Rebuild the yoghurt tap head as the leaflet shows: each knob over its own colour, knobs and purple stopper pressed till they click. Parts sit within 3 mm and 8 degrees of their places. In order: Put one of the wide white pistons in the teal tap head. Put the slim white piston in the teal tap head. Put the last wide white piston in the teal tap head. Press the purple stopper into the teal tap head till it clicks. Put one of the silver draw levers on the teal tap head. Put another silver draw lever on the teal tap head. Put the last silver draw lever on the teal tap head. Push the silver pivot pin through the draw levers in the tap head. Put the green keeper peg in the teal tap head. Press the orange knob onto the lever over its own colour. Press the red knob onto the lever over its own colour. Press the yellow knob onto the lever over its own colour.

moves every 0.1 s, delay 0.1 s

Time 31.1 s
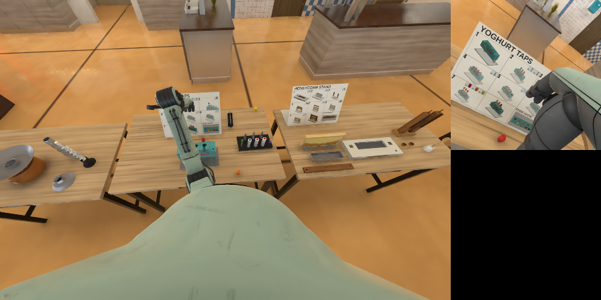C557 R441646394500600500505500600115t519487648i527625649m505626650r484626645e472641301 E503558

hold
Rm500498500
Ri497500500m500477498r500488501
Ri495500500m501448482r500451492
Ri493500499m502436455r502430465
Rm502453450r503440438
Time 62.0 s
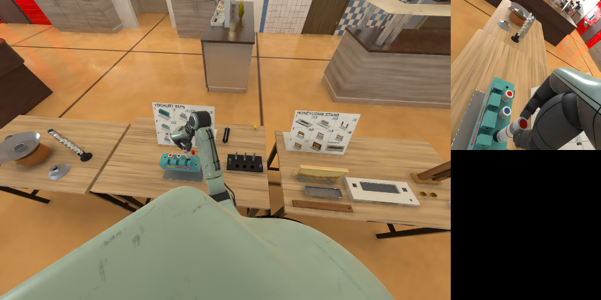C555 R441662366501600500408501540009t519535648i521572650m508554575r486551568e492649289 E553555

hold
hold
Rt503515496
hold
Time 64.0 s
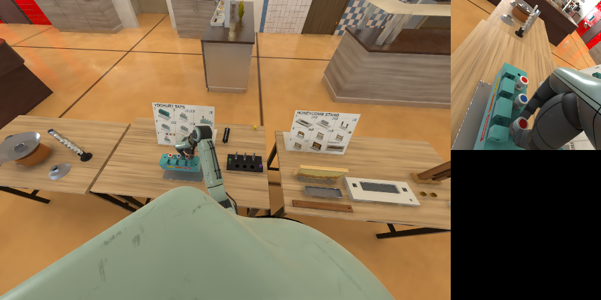C555 R441680366499600500408499540010t520535648i521573650m508554575r486551568e494653282 E553555

R501498500
R501491499t500499500
R504483499500501500500i500501500
R516479498500504500500t500497500i499503500
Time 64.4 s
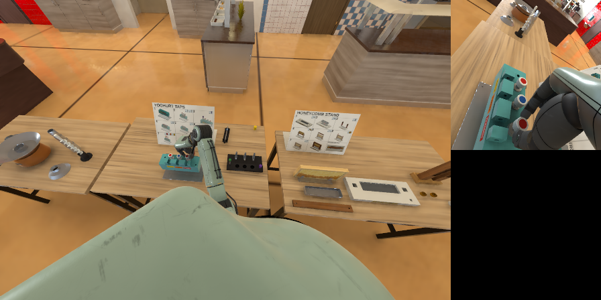C555 R442676366499600501409499541012t519533648i521574650m508554575r486551568e494653282 E553555

R529481497500507500500t500494500i499509500m500498503r500499503
R540487497500511500500t500494500i499509499m500499505r500498507
R548493498499515500500t500497500m500499510r500497508
R551500499499516500500m500500510r500498507
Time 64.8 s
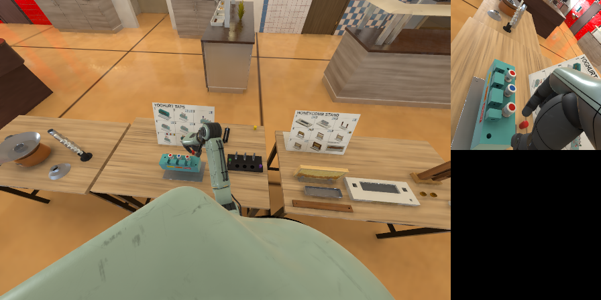C555 R458670365499600501417499555022t519527648i520583650m508553581r486549574e500655278 E553555

R552504500499517499500t500501500m500500504r500499505
R551507501500517499500m500500503
R551509501500517499500m499500503r500500502
R551511501500517499500m499500503
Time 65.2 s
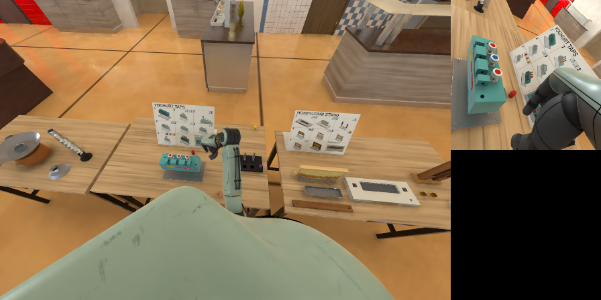C555 R481672365499600501434499575021t519528648i520584649m508552588r486548579e506658271 E553555

R550512502500517499500m500500502
R549514502499518499500
R550515503500518499500
R549516502500517499500
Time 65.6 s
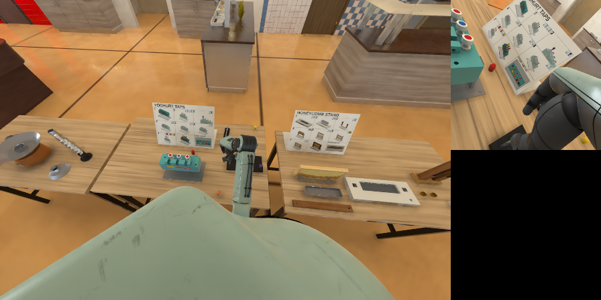C555 R503678366499600500456499590021t519528648i520585649m508552589r486548579e511660265 E553555

R549517502500517499500
R549518503500517499500
R548519503500517499500
R547520502500517499500
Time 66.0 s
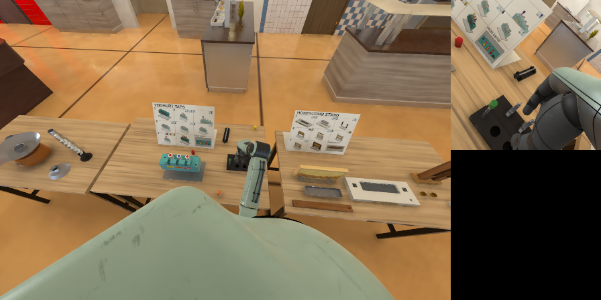C555 R525686368499600500481500598021t519528648i520585649m508552589r486548580e514660262 E553555

R547521501500517499500
R546522501501516499500
R543522501501515499500
R536522501500512499500
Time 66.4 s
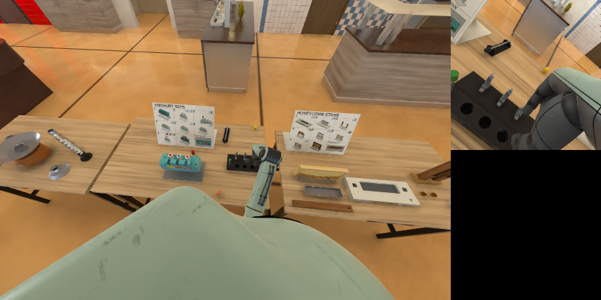C555 R545695368499600500505500600021t519528648i520585649m508552589r486548580e516660261 E553555

R527521501500509498500
R516519500500506499500
R508516499500503499500
R503509500
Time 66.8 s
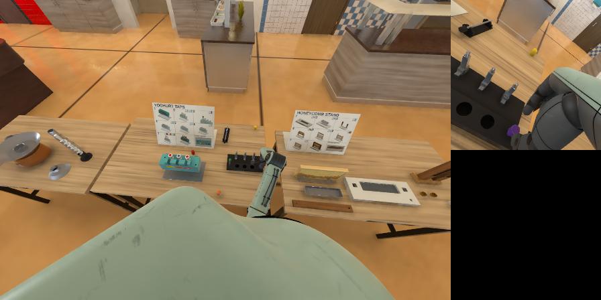C555 R554703368500600500515500599021t519528648i520585649m508552589r486548580e518660261 E553555

hold
hold
hold
R499507499t500503500i500499500
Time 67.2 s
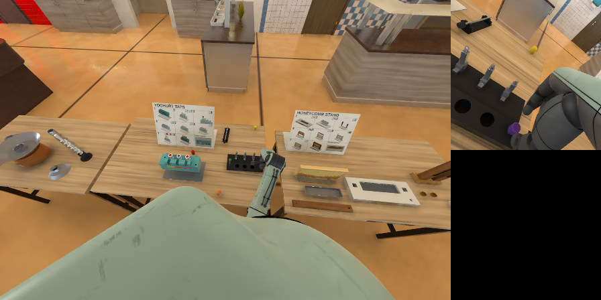C555 R554704368500600500515500599021t519528648i520585649m508552589r486548580e517660261 E553555

R499514498t500504500i500497500
R499513499t500504500
R500507500t500504500i500497500
R500504500t500503500i500497500
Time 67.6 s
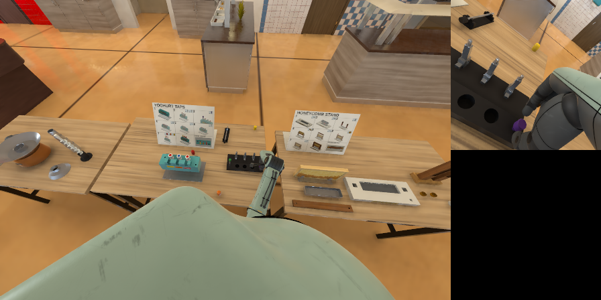C555 R554709368500600500515500599015t520533648i520582650m508552589r486548580e517661260 E553555

Rt500503500
Rt500503500i500497500
Rt500503500i500497500
Rt500503500
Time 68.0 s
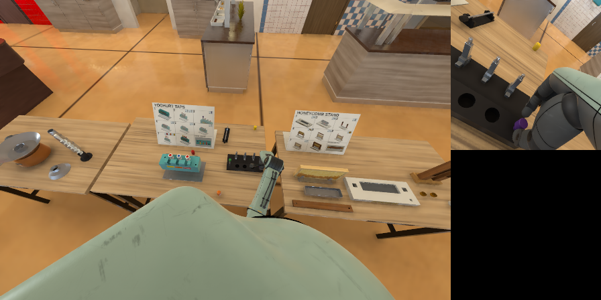C555 R554709368500600500515500599010t520536648i520579650m508552589r486548580e517661260 E553555

Rt499503500i500497500
Rt499503500i500497500
R500498500t500503500i501497500
R500488500t500503500i500497500
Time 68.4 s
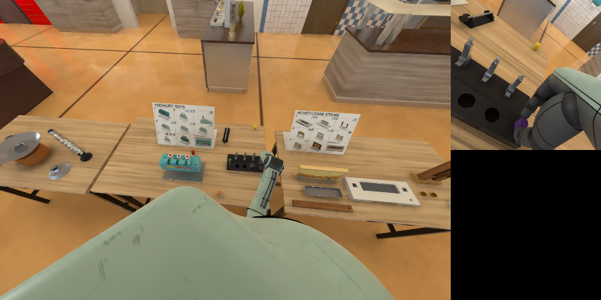C555 R554709368500600500515500599005t519540648i521576650m508552589r486548580e517661260 E553555

R499477500t500504500i500497500
R493473501t500502499i500498499
R484474502t501507498i501493498m500500497r500501498
R470475503t502512496i502488496m500499496r500500496
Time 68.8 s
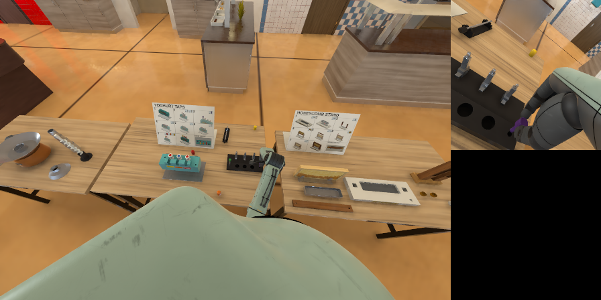C555 R550698368501600501515499599003t519541648i521574650m508552589r486548579e516660261 E553555

R458476503
R452477502t502513496i502488496m500500496r500500496
R451479502i502489497m500500496r500500497
R450480502m500500496r500500497
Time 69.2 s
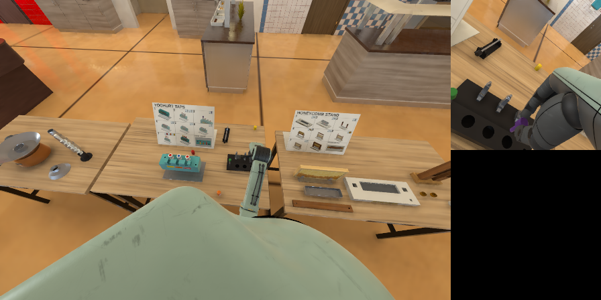C555 R530688369501600501515499599002t519542648i521573649m508552583r486548574e512661260 E553555

R450480502m500500496r500501497
R450480502
R450481502i501488496m500500496r500501497
R449482501
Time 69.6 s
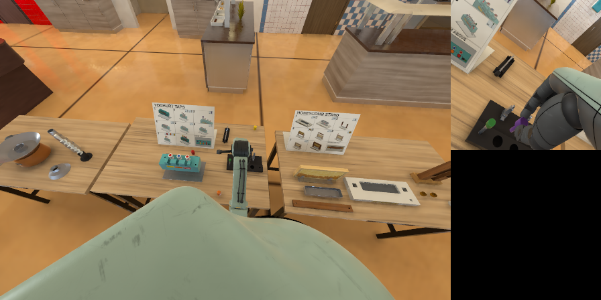C555 R507679370501600501515499599002t519542648i521574650m508552579r486549571e507661262 E553555

R449482501m500501497r500501497
R449483501
R449484501
R448484501m500501499r500501499
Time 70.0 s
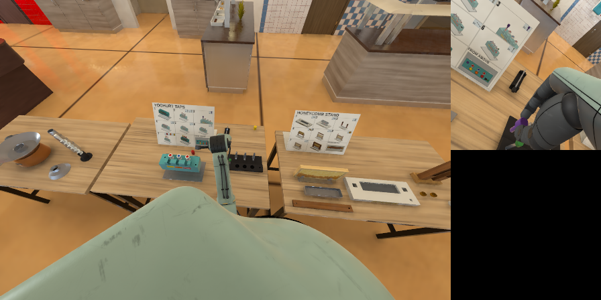C555 R485671370501600501515499599002t519542648i521573649m508553576r486550568e500659268 E553555

R448485500
R448486500
R448486500
R448488500
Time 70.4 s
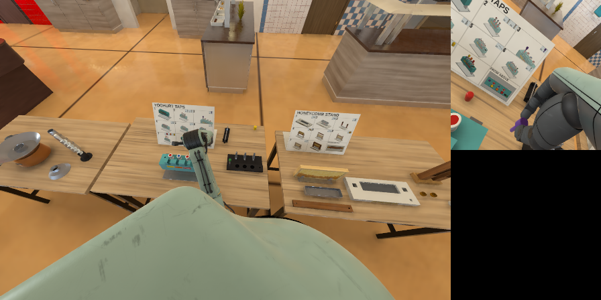C555 R461665370501600500515500599003t519542648i521573649m508554576r486551567e490655274 E553555

R447489500
R447491499
R447492499
R447495499
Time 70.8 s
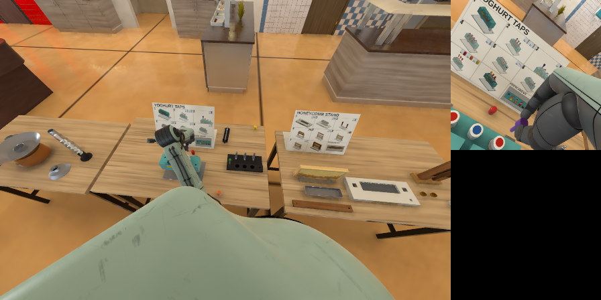C555 R437661370501600500515500599003t519542648i521573649m508554576r486551567e478650280 E553555

R447499499
R448505498
R451510498
R461517498
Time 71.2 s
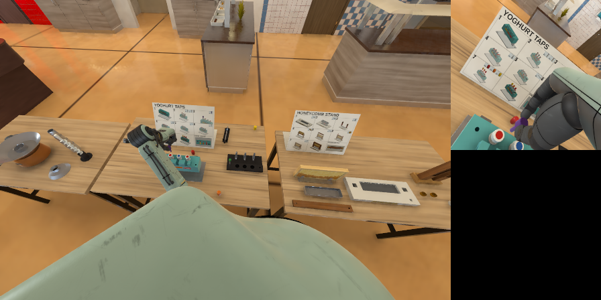C555 R414663369501600500515500599003t519542648i521573649m508554576r486551567e466644282 E553555

R473523499
R486523499
R496518500
R501510500
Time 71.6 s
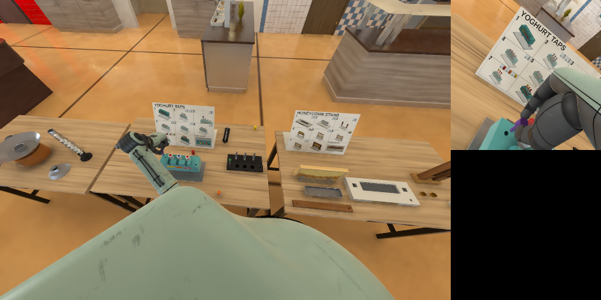C555 R406672369501600500515500599003t519542648i521573649m508554576r486551567e463643281 E553555

R501503500
hold
hold
R500501499505500497500
R499501498509500493500
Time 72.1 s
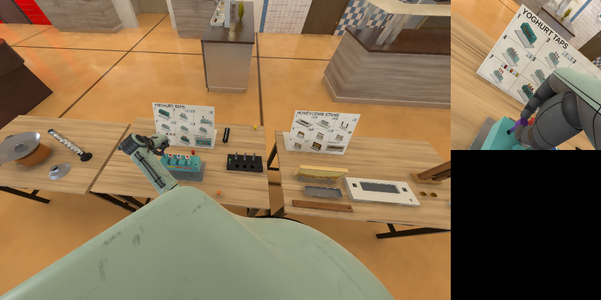C555 R406673369501600501515499599003t519542648i521573649m508554576r486551567e464644280 E553555

R498502496510500492500
R497502496510500492500
R498503497510500491500
R498503497509500492500
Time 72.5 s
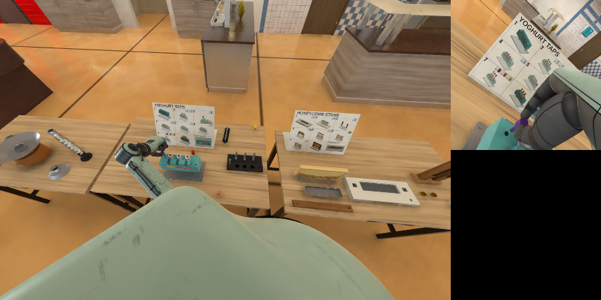C555 R406674369513598516514482597003t519542648i521573649m508554576r486551567e462645275 E553555

R499502498505500495500
hold
hold
hold
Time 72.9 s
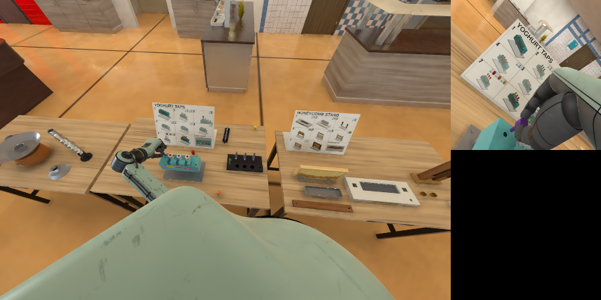C555 R406674368519596523512475596003t519542648i521573649m508554576r486551567e461646274 E553555

hold
R502500501495500505500
R503499502490500510500
R504498503488500512500
R504499503488500512500
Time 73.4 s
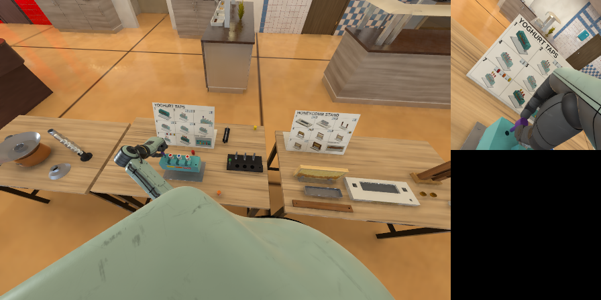C555 R406674368508599511515488598003t519542648i521573649m508554576r486551567e464645277 E553555

R502499502493500507500
hold
hold
R500500499500500500500
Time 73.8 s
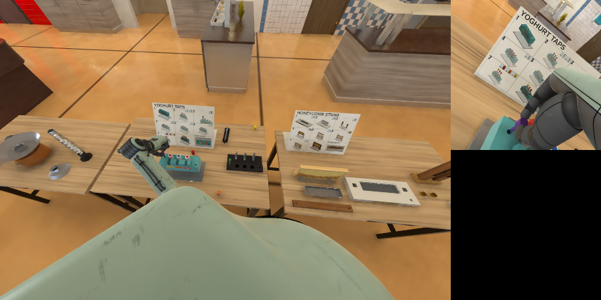C555 R406674369501600505515495599003t519542648i521573649m508554576r486551567e465645279 E553555

R500500500
R500502500
R499505500
R499506499
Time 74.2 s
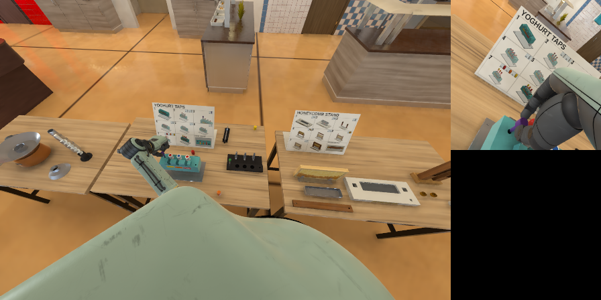C555 R406675368501600504515496599003t519542648i521573649m508554576r486551567e465645279 E553555

R500505499
R501503500
hold
hold
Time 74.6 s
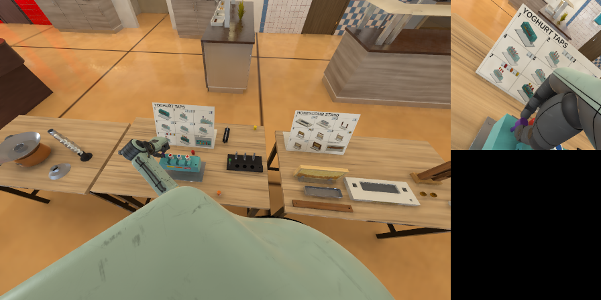C555 R406677368501600504515495599003t519542648i521573649m508554576r486551567e465646278 E553555

hold
R500507500t502517495i503484495
R500513500t502518494i503483494
R500514500i503482494
R500512500
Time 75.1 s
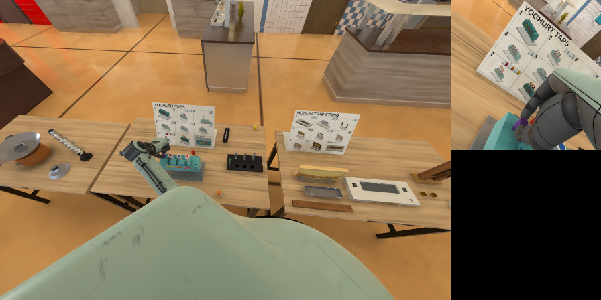C555 R406681369501600504515496599002t519542648i522573649m508554576r486551567e466646278 E553555

R500509499
R501506500
R501505500
hold
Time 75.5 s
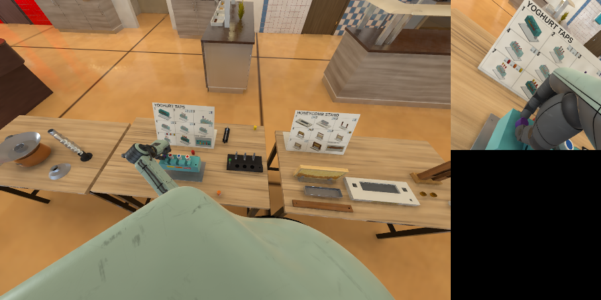C555 R406683369501600505515495599002t519542648i521573649m508554576r486551567e466647278 E553555

R500501500
R500498500
hold
hold
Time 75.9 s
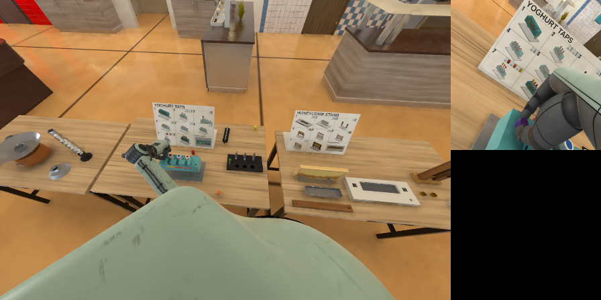C555 R406683368501600504515496599002t519542648i521573649m508554576r486551567e466646277 E553555

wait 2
R501500500t502509497i501491497
Rt500501500i500500501
Rt500499500i500501500
R501499500
R501491501t500500499i500501499
R503481501500502500500t500499500
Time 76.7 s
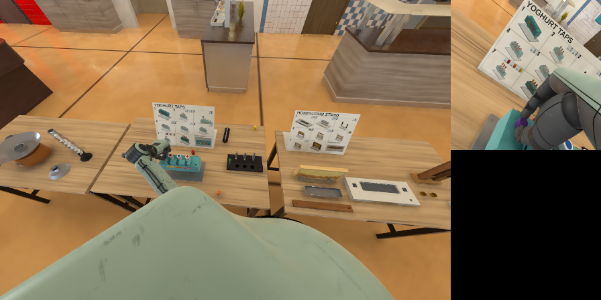C555 R406682368501600504515496599005t519540648i521575650m508554576r486551567e466646278 E553555

R512473504500508500500t500495500i499505500m500500501r500500501
R523472507499513500500t500492500i499506500m500500502r500498506
R531477509499516500500t500493500m500498509r500499506
R537483509499518500500m500499510r500499506
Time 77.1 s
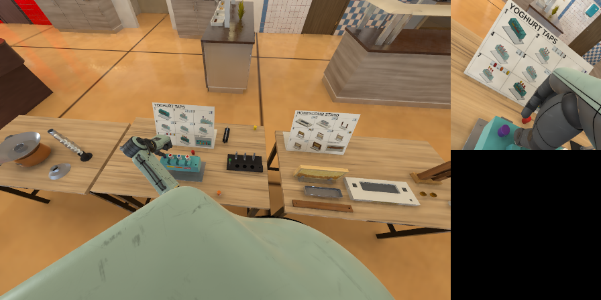C555 R414671371501600504529496596013t519534648i520580649m508554577r486550571e465644281 E553555

R542489508499519500500t501498501i500501501m499499509r500499506
R545493508499519500500m500499504r500499506
R548498507499519500500m500500503r500499504
R550502507499519499500m500501502
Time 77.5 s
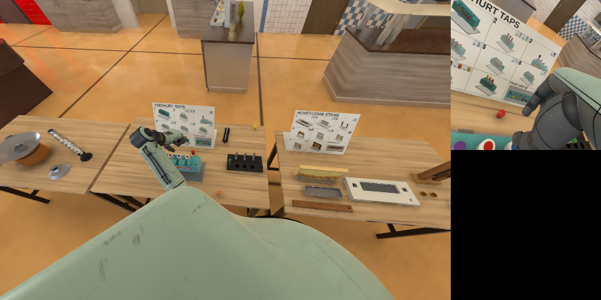C555 R432667374501600503555497584016t519531649i520582650m508551587r486549578e470645284 E553555

R551506507499519499500r500500501
R553509507500520500500
R553512506500519500500m500500501
R553514506499519500500
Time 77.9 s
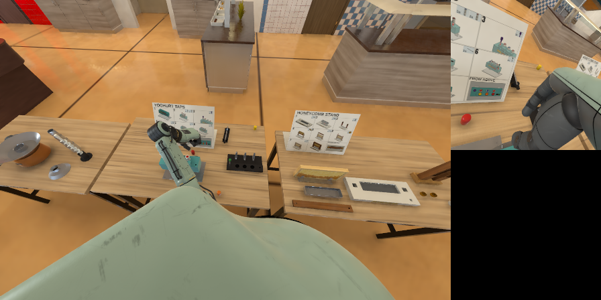C555 R455670377501600502577498564017t519531649i520582650m508552589r486549580e478646287 E553555

R552515508499519500500
R551517508500518499500
R549520509500518499500
R548521509500519500500
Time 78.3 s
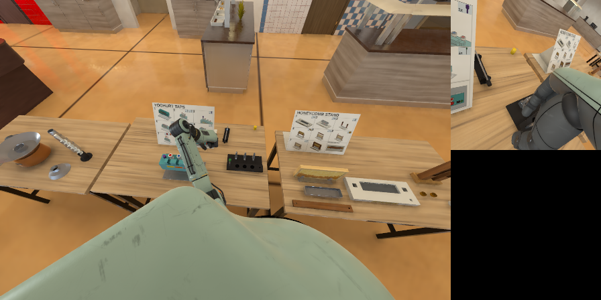C555 R478677381501600501592499540016t519531649i520582650m508552590r486549580e485647290 E553555

R548521510500519500500
R547523510500518500500
R545525510500518500500
R542525511501518500500
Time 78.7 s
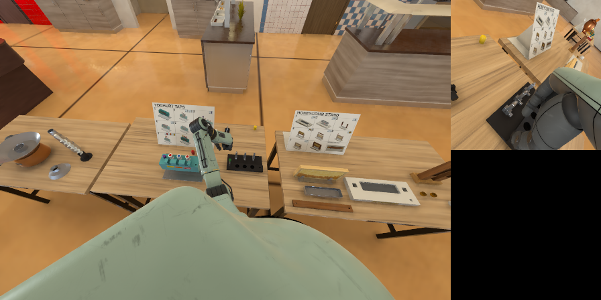C555 R499688385500600500599500512016t519531649i520582650m508552590r486549580e492644297 E553555

R535523510501516500500
R528522508501513500500
R518519506501508499500
R509515503500504499500
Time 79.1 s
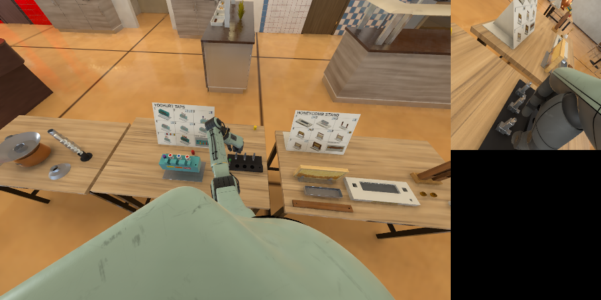C555 R514698389499600501599501489016t519531649i520582650m508552590r486549580e497639304 E553555

R503508501
R500502500
hold
hold
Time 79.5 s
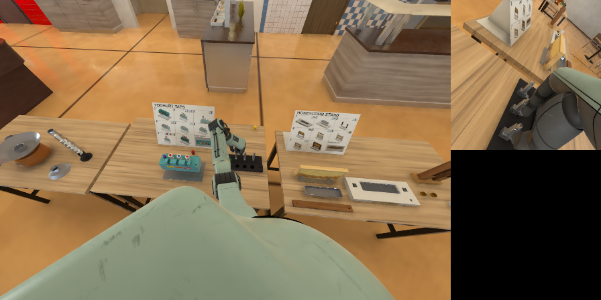C555 R515701390500600500599500487016t519531649i520582650m508552590r486549580e497638305 E553555

R500508500501500501500t500503500i500497500
R500516500t500506500i500494500
R500515500t500506500i500494500
R500509500t500505500i501494500
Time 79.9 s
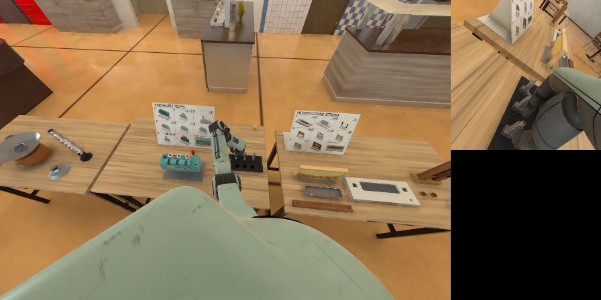C555 R515706390499600501599501486011t520535649i521578650m508552590r486549580e497638305 E553555

R500504500t500505500i501494500
Rt500505500i501494500
Rt500505500i501494500
Rt500506500i501494500
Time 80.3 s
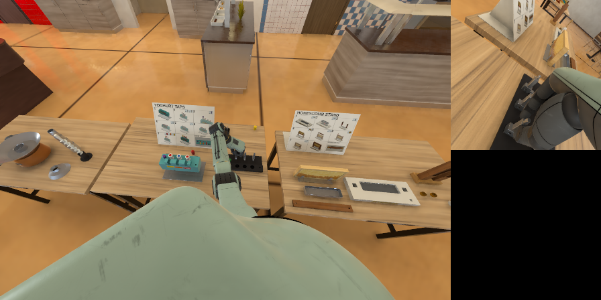C555 R515707390499600501599501487001t520541649i522571651m508552590r486549580e497638305 E553555

Rt500504499i500496499
Rt501511496i501489496m500500497r500500498
Rt502517493i503483493m500499496r500500496
Rt502520492i503481492
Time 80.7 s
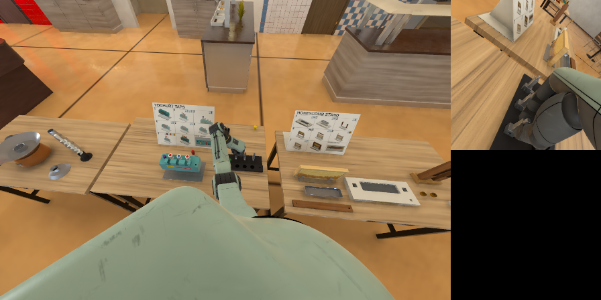C555 R515707390499600501599501487000t520543649i522569650m508552588r486549579e497638305 E553555

Rt502520493i503481492m500500496r500500496
R500497500i503481493m500500496r500500497
R498487500500499500500m500500496r500500497
R496477499500497500500m500500496r500501497
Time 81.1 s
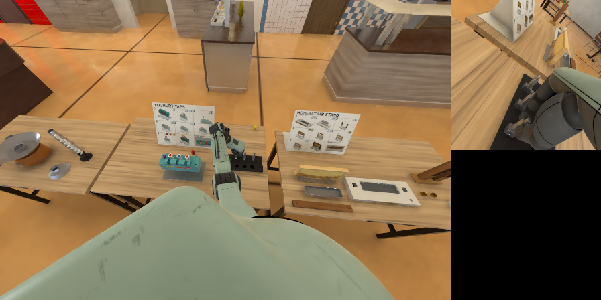C555 R515706390499600501599501487000t519543648i522568650m508552583r486549574e497639304 E553555

R490473498500491500500
R483473496500484500500m500500496r500501497
R480476495500481499500
R479479495500481499500m500501497r500501497
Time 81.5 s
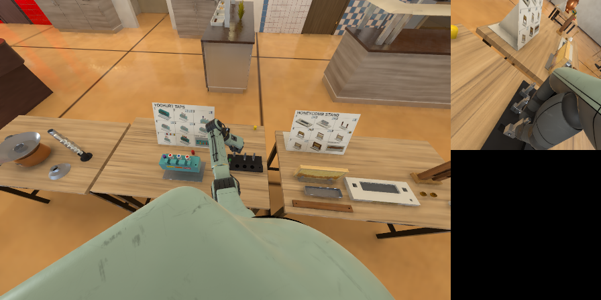C555 R510695389499600501600501505000t519543648i522568650m508552579r486550570e495644297 E553555

R480482495499482500500
R480483496499482500500
R480484495500481500500m500501499r500501499
R479484494500481500500
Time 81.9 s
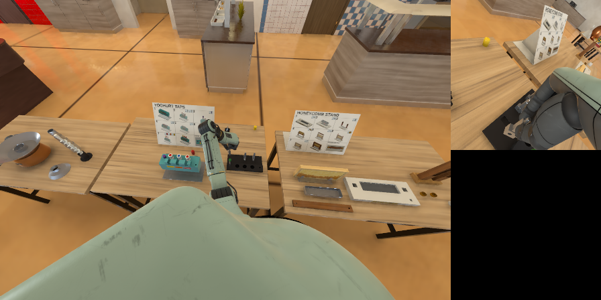C555 R501686387500600501594500533000t519543648i522568650m508553577r486551568e493649290 E553555

R479485494500482500500
R479486495500482500500
R480486495500481500500
R480487494500481501500
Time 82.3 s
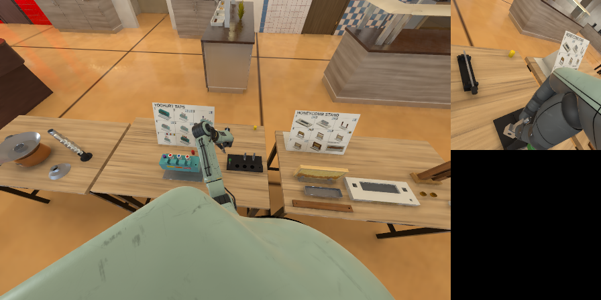C555 R491680384500600501581499559000t519543648i522568650m508554576r486552567e493651284 E553555

R479487494500482501500
R479488494500482500500
R480489494500481500500
R480489495500481500500
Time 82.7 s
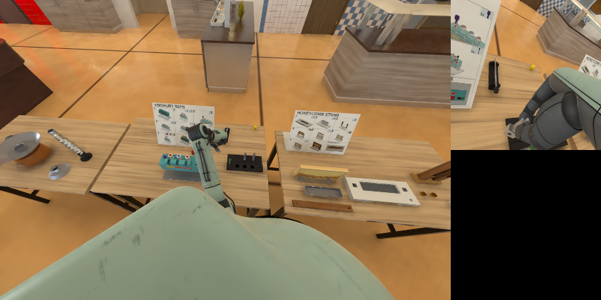C555 R482674382500600501561499579000t519543648i522568650m508554576r486552567e492653280 E553555

R479489494500482501500
R479489494500482501500
R480490494500481500500
R479490494500481500500
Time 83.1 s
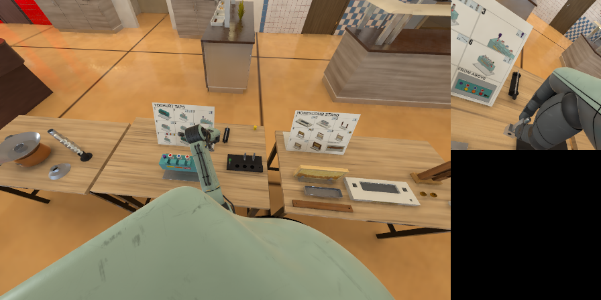C555 R472670379500600501535499594000t519543648i522568650m508554576r486552567e492654278 E553555

R479490493500482501500
R480491493500482501500
R480492494500481501500t504519494
R479492494500481501500
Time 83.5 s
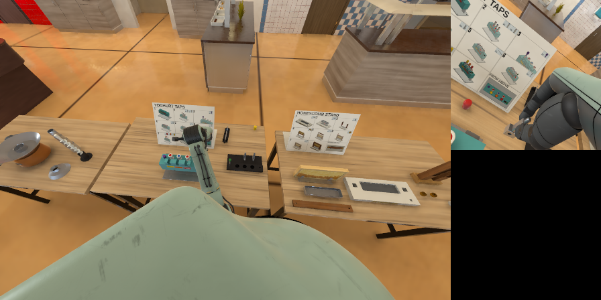C555 R463666376500600501507499600000t519543648i522568650m508554576r486552567e492655277 E553555

R479492493501482501500
R480493493501482501500
R480493493500481500500
R480493493500481500500
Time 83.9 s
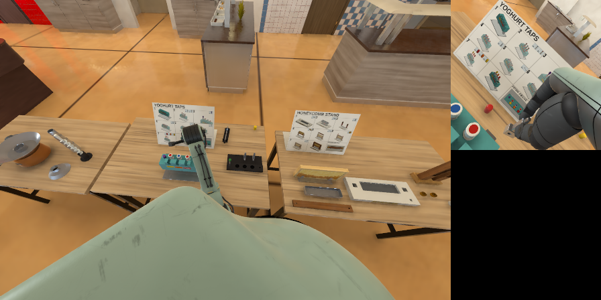C555 R454663373499600502478498598000t520544649i522568650m508554576r486552567e491654278 E553555

R480494493500482501500
R479495493499482501500
R479495493499481501500
R480496493500481501500
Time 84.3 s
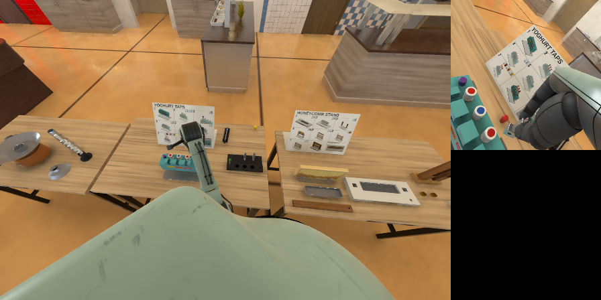C555 R444660370499600501451498587000t520544649i522568650m508554576r486552567e490653281 E553555

R480497493500482501500
R480497493500482501500
R479498492500481501500
R479499492500481501500
